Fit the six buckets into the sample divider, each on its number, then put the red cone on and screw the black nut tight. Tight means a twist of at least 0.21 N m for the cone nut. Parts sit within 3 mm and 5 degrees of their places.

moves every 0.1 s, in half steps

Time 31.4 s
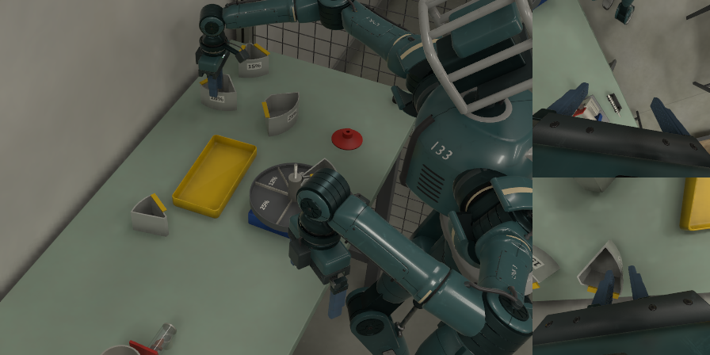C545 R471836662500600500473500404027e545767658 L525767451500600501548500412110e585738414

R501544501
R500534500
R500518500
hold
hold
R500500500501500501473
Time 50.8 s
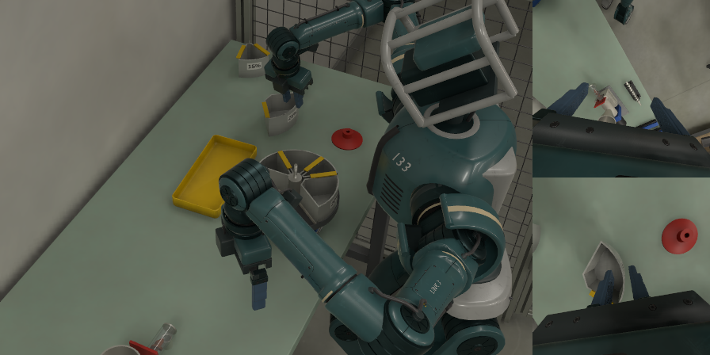C545 R521831646515597521582500442028e581770666 L497767455500600500534500406110e550740410

R499524499
R501536499
R500544500500500503500
R500542500
R500532500
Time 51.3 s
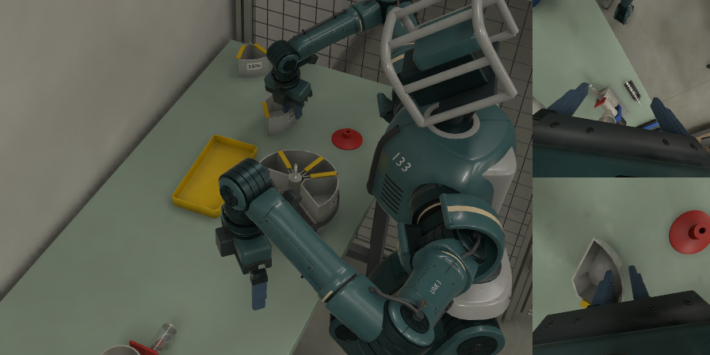C545 R521840646514597520582500442028e580770666 L497767455500600500534500406110e550740410

R500518500
hold
hold
R500498500500500500473
hold
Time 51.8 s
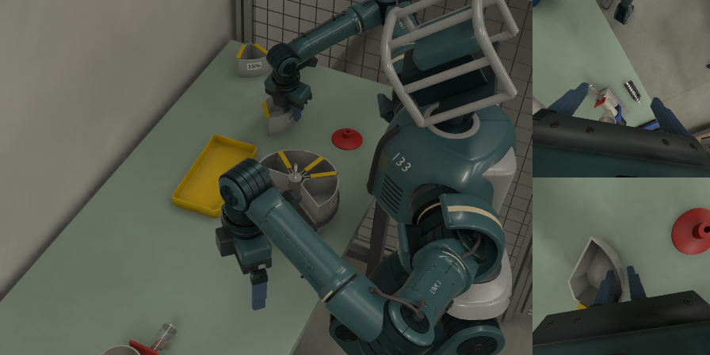C545 R521842646514597520582501442018e580770666 L497767455500600500534500406110e550740410

R500500500
hold
hold
hold
hold
hold
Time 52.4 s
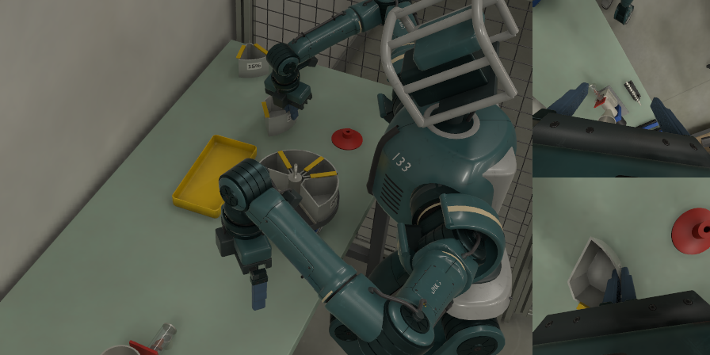C545 R521842646514597520582501442004e580770666 L497767455500600500534500406110e550740410

R500480500
R500456497
R496426487500508500500
R493404473500520500500
R487400452500534500500
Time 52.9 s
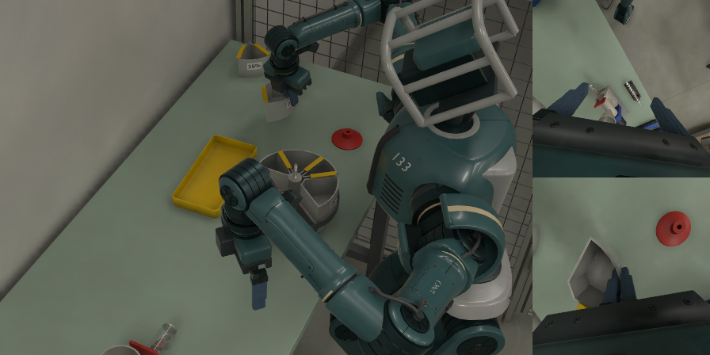C545 R521826642516597519576500435004e580769666 L497767455500600500534500406110e550740410

R483406433500548500500
R479418418501560499500
R478432408501566499500
R475444402500570500500e423474480
R474452398499574501500e428472477
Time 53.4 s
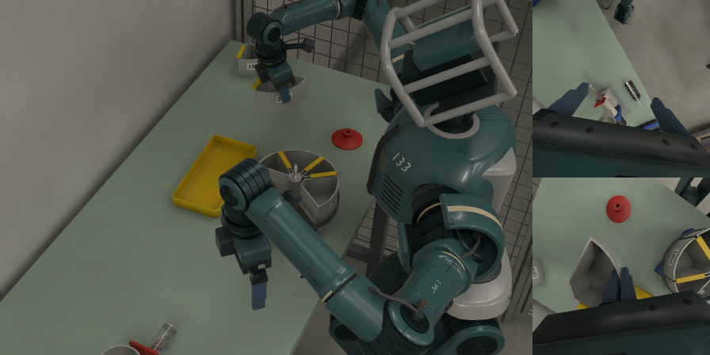C545 R515808620524597508530500405004e562765663 L497767455500600500534500406110e550740410

R472458396500576500500e430468473
R472464393500576500500
R471468395500576500500
R469470393499578501500
R469472393499578501500
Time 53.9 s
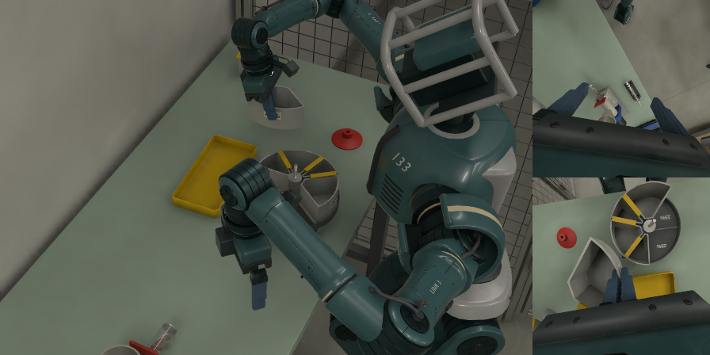C545 R508799593524597491462500407004e545758655 L497767455500600500534500406110e550740410

R469472393499578501500
R467476393500578500500e450466457
R467486396500576500500
R469510402499570501500
R473534417499562501500
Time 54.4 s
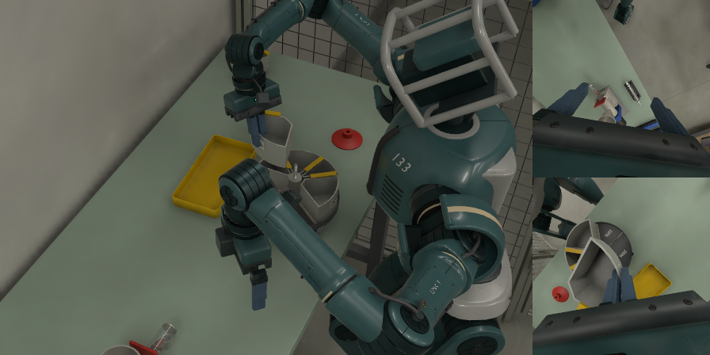C545 R501797567513597478413500450004e532751644 L497767455500600500534500406110e550740410

R480556442499544501500
R486564466500526500500
R493556484500512500500
R497540494500506500500
R500520500
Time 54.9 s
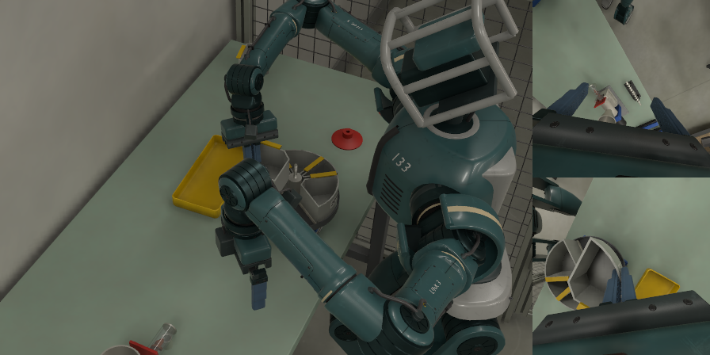C545 R498810560509597476406500466004e527755640 L497767455500600500534500406110e550740410

R500506500
hold
hold
R504506501501500499500
R506518503
R503538503501500499500e499508501
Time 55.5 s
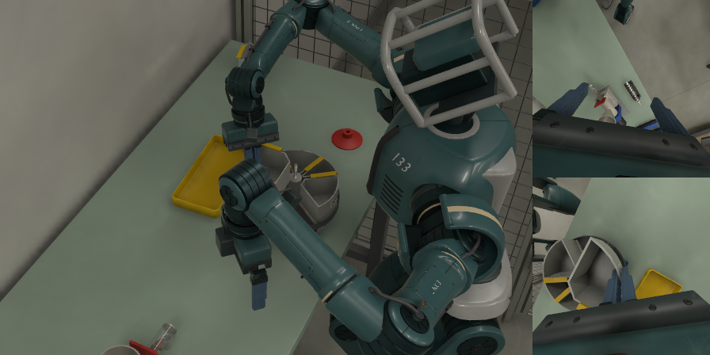C545 R499812560509597477406500466004e527756640 L497767455500600500534500406110e550740410

R501552501
R500560500
R500560500
R500546500
R501530501
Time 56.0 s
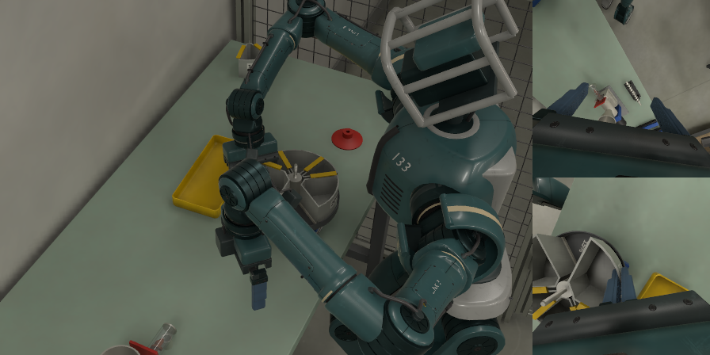C545 R499826560509597477406501466004e526761640 L497767455500600500534500406110e550740410

R500520500
R500516500
R500510500
hold
hold
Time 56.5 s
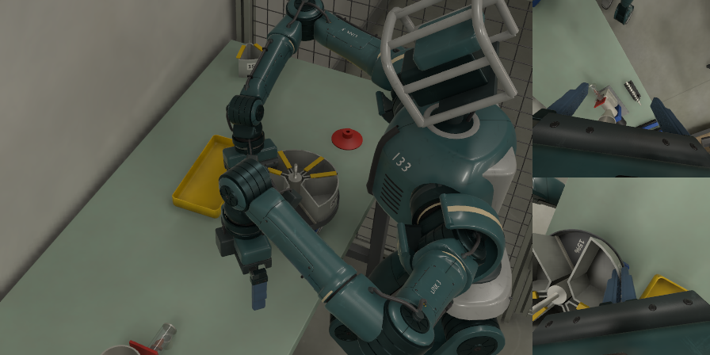C545 R499830560509597476406501466004e526763640 L497767455500600500534500406110e550740410

R501502501503500500517
hold
R500502500
R500500500500500500500
hold
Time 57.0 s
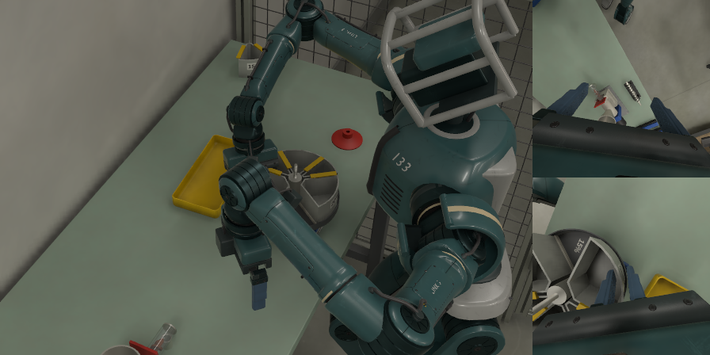C545 R499830560509597477406501466021e525763640 L497767455500600500534500406110e550740410

R500500500
hold
hold
R500478500
R500454500
R500430506500498500500e510464504
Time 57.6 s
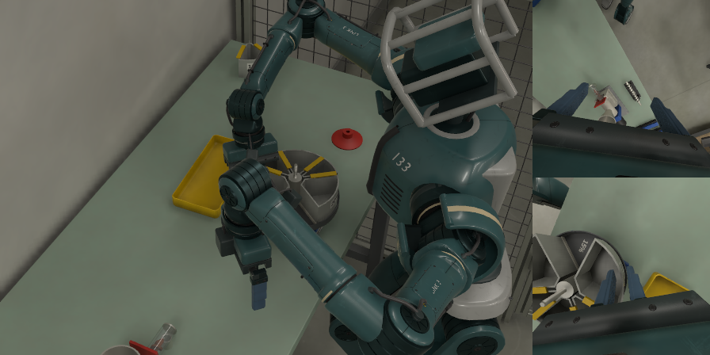C545 R499824560509597477406501466021e526761640 L497767455500600500534500406110e550740410

R500424517500494500506
R499432551501484501500
R500450589504474501500
R499468620506466503500
R499484634506460503500
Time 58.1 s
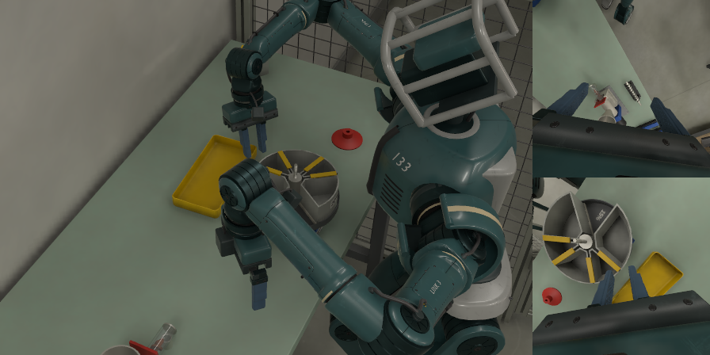C545 R499810581511598482415500448027e536757649 L497767455500600500534500406110e550740410

R500496641506458503500
R500504641506456503500e567514541
R499510643507456504500e569510537
R499514643507458504500
R499516643507458504500
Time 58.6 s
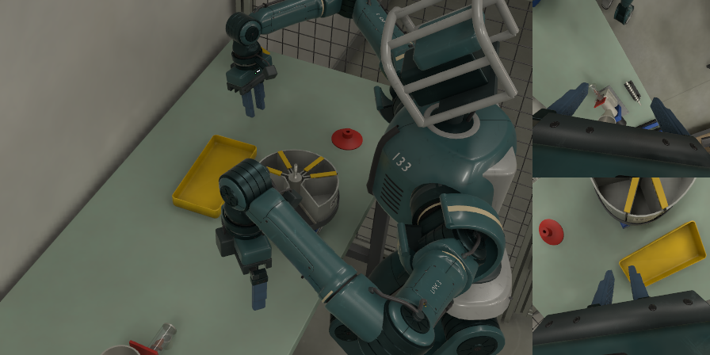C545 R498811617512599490440500420027e554761660 L497767455500600500534500406110e550740410

R499518643506456506500
R499520643506456506500
R497520644504458507500
R496520643504458507500
R496524640504458507500
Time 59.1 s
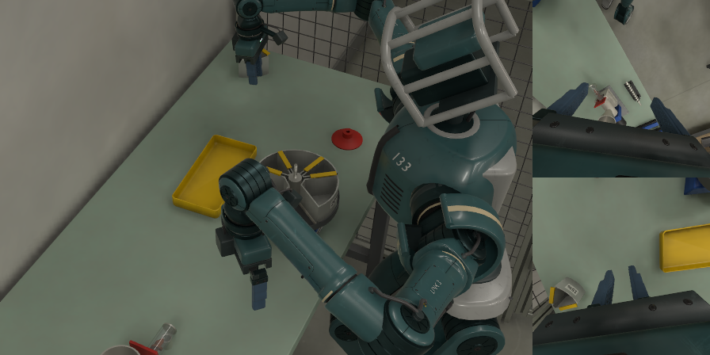C545 R497816653509600497474499403027e566766664 L497767455500600500534500406110e550740410

R496526637504458507500
R496528640503458509500
R496530637503458509500
R496532629501460507500
R497534612503466506500e475496494 Le499500501
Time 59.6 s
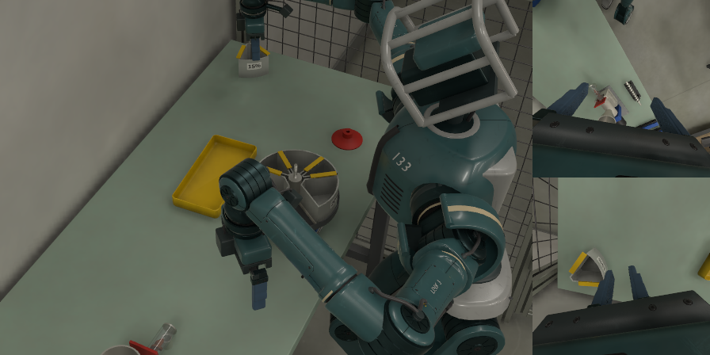C545 R497823687503600499510498400027e567767664 L497767455500600500534500406110e550740410

R497534589503472506500
R496530559504482504500
R498528532503490503500
R495518515
hold
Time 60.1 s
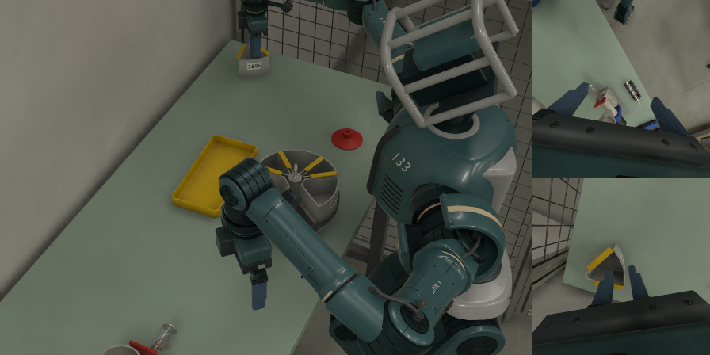C545 R496830698500600500521500402027e562767663 L497767455500600500534500406110e550740410

hold
hold
R499506496500498500500
R496514493
R497518494
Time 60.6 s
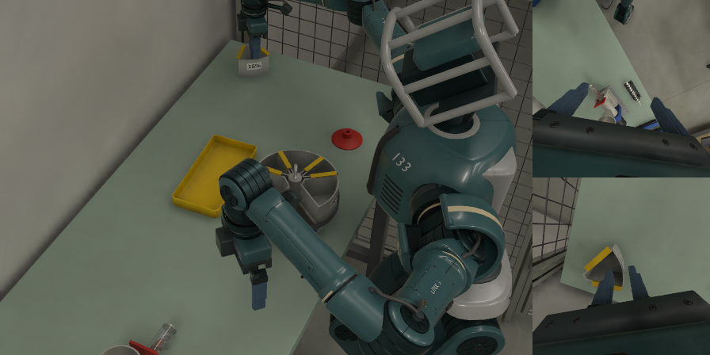C545 R496832697500600500522500403027e562768663 L497767455500600500534500406110e550740410

R497522497
R499534499
R500546500
R500544500
R500534500
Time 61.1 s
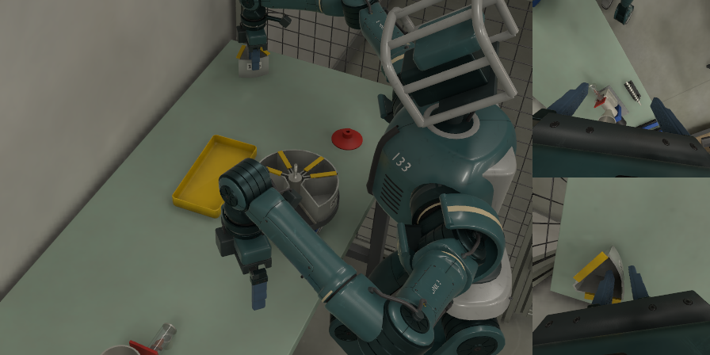C545 R495841697500600500522500402027e560770662 L497767455500600500534500406110e550740410

R500518500
hold
hold
R500498500500500500473
hold
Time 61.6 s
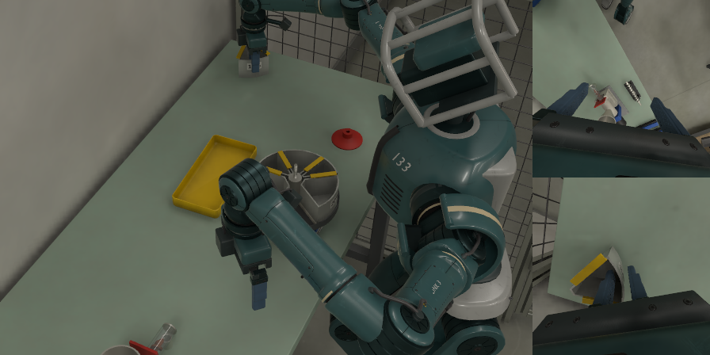C545 R495842697500600500522500402020e559771662 L497767455500600500534500406110e550740410

R500500500
hold
hold
hold
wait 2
R501478499
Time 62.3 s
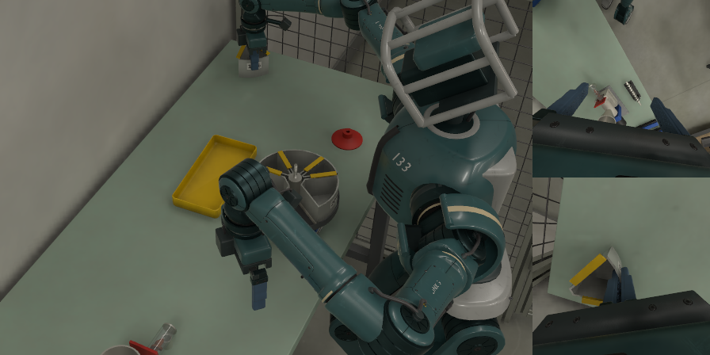C545 R495842697500600500522500402003e559771662 L497767455500600500534500406110e550740410

R502456493
R503434469
R508424439500502500500
R516424407500504500500
R519434387500504500500
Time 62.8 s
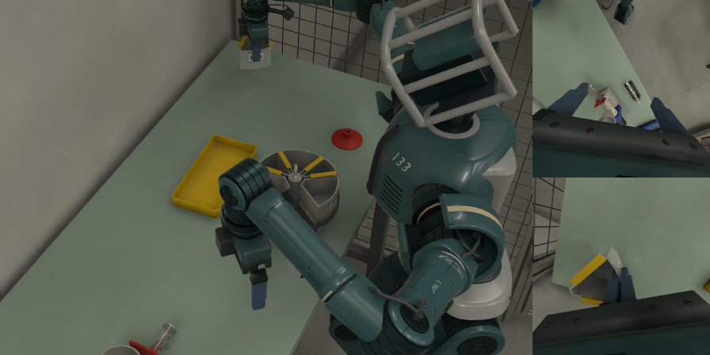C545 R497827686500600500521500402003e569768665 L497767455500600500534500406110e550740410

R522446376500504500500
R522452370499504499500
R522456367499506499500
R521460369499506499500
R522462365499504499500
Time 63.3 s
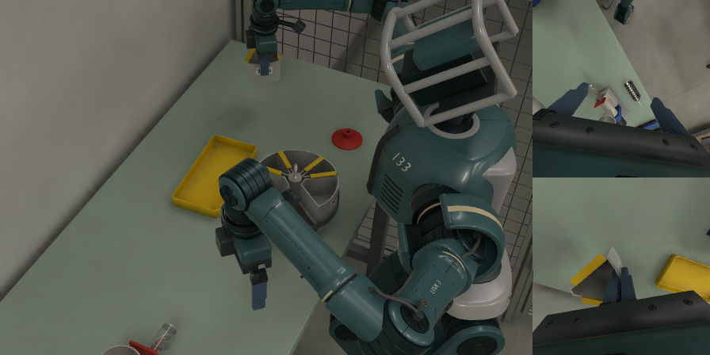C545 R503814653500600501516501401003e577768666 L497767455500600500534500406110e550740410

R522464365499504499500
R522466365499504499500
R522468365499504499500e453476492 Le500500500
R522470365499506499500
R522470365
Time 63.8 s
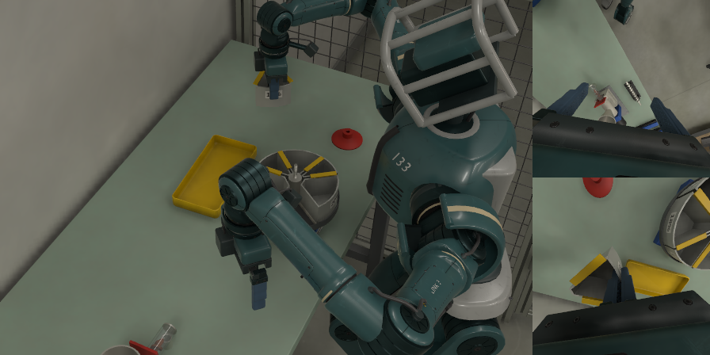C545 R509807622500600501513501401003e567764664 L497767455500600500534500406110e550740410

R522474362499504499500
R522474362499504499500
R522474362499506499500e400448449
R524476360497506500500e399442433
R524480360497506500500e400444419
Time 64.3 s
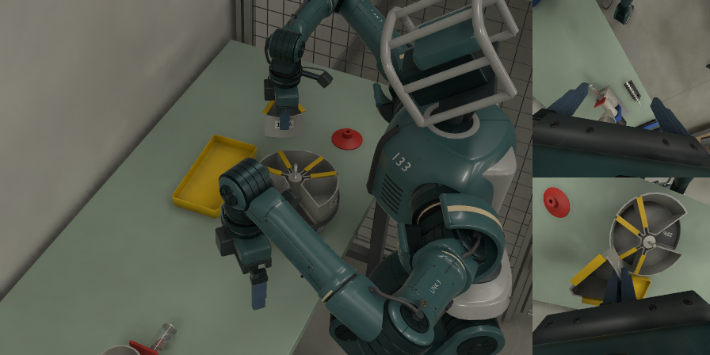C545 R515799584500600501508501400003e543752653 L497767455500600500534500406110e550740410

R524482360499504499500e400448405
R522488362499504499500e406450391
R522496367499504499500e419458384
R519510390499504499500e438474401
R516524415499504499500e455490419
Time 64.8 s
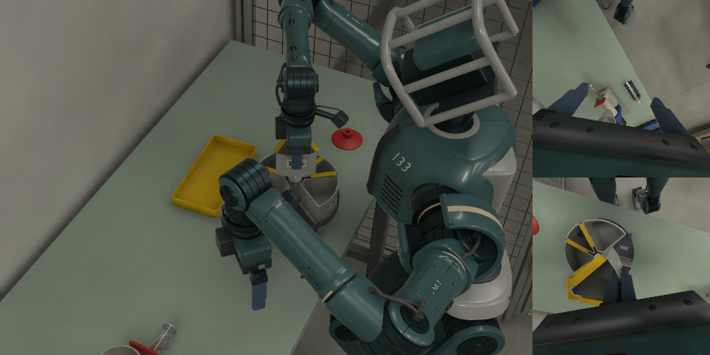C545 R521797552501600501504501400003e522741626 L497767455500600500534500406110e550740410

R508546451e470508451
R505560479
R503556494
R501540499
R500520500
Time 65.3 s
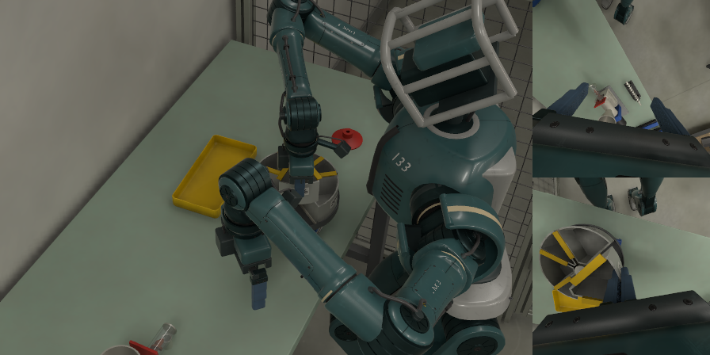C545 R523810545501600500503500400003e516745619 L497767455500600500534500406110e550740410

hold
hold
hold
R499506501
R496516504500498503500
R497536506
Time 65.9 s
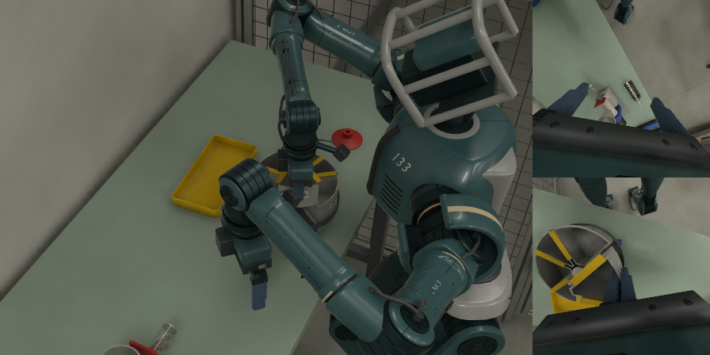C545 R522812546501600500503500400003e516746620 L497767455500600500534500406110e550740410

R500552503
R500562500
R500560500
R500548500
R500532500
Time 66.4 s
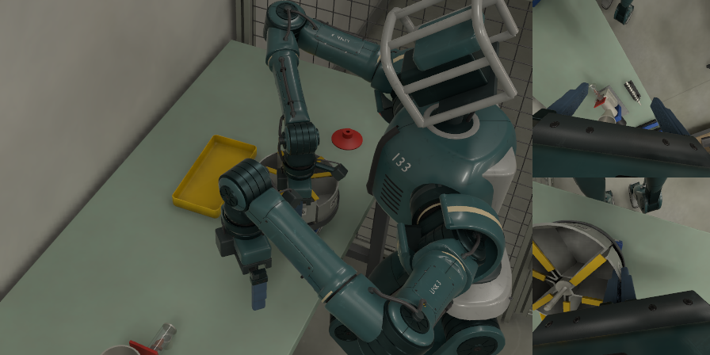C545 R522826546500600500504500400003e513754618 L497767455500600500534500406110e550740410

R500522500
R500518500e497504494
R500510500
hold
hold
R500500500
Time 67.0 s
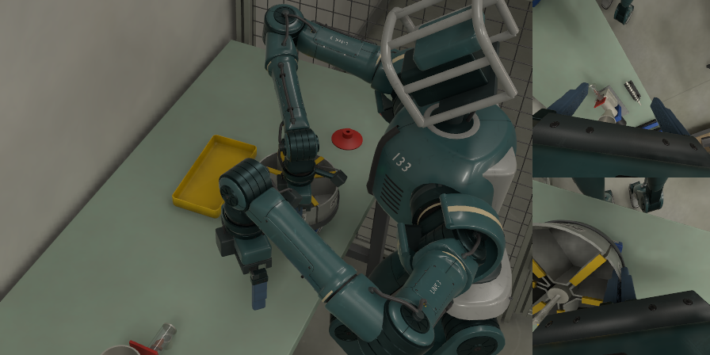C545 R522830546500600500504500400003e513755618 L497767455500600500534500406110e550740410

hold
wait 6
R500500500500500500518
hold
hold
hold
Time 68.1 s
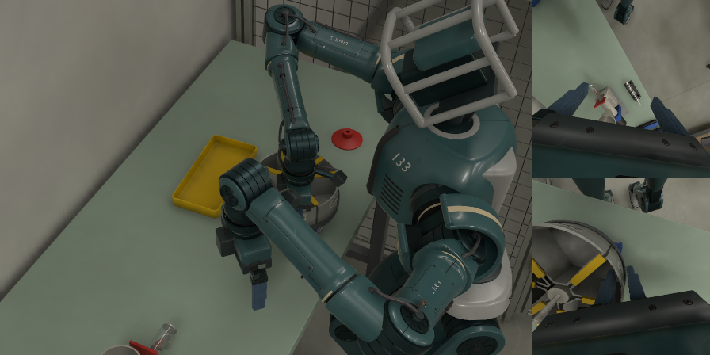C545 R522830546500600500504500400021e513755618 L497767455500600500534500406110e550740410

R500496500
R500486500
R500472500
R500456500
R500450500
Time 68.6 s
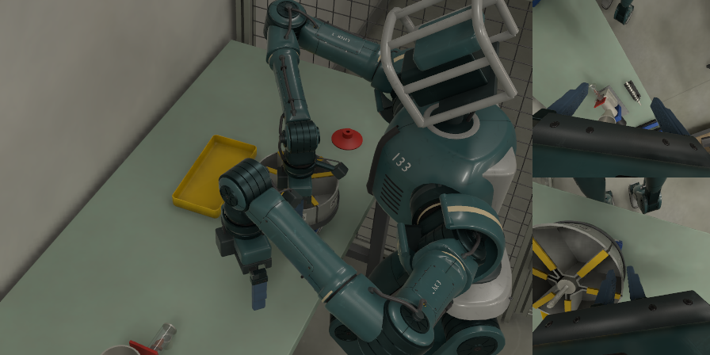C545 R522823546500600500504500400021e514753619 L497767455500600500534500406110e550740410

R500458500
R500472500
R500486500
hold
hold
B500500499
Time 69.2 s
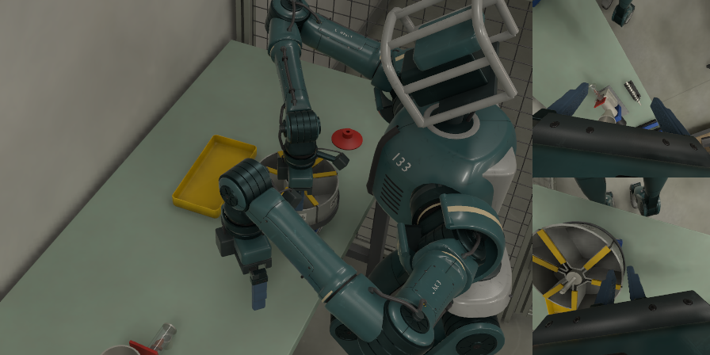C545 R522818546500600500504500400021e515749619 L497767455500600500534500406110e550740410

B499502493
B497504483
B495507470
B494510458
B493512447
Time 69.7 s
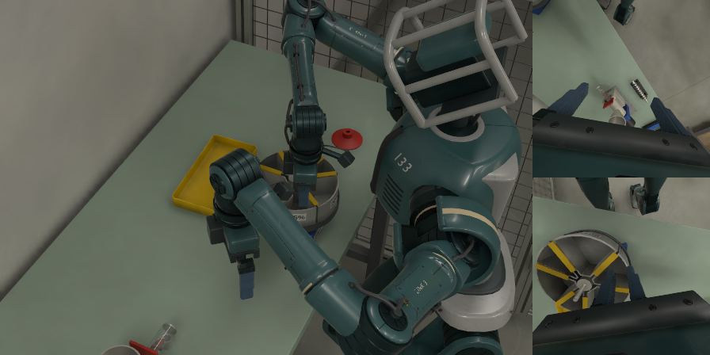C545 R526818550500600500494500400021e524749623 L492767462500600500525500403110e543740412

B492515437
B491516431
B490518425
B489519420
B489519419
